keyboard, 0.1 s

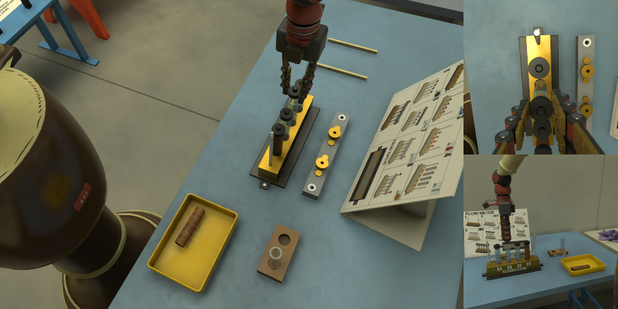R 107 660 571, 0 100 0, 90 0 -44, 29. Camera 1668, -6 86 52, 100 7 0

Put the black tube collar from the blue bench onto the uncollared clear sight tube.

> f4 x7
